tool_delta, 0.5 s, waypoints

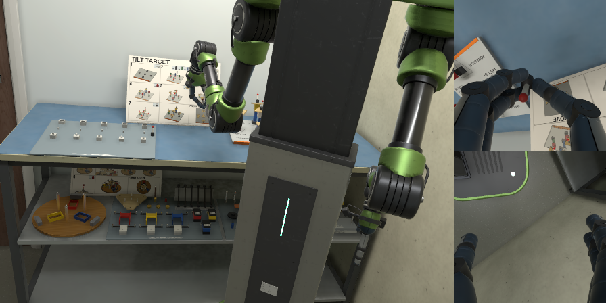R 529 751 1016, 8 98 19, 35 -21 91, 126, tips 0 -75 146, 12 74 147, -12 74 147. L -42 526 1582, 31 95 -1, -83 28 48, 2, tips 0 10 144, 12 -11 146, -12 -7 145. Base. Camera 1509, 5 42 91, 99 -12 0

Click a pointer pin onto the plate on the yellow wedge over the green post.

R500500500500500500500i500500500m500500500 L401422525512495518498t500492497i500511496m500505498 B500500500
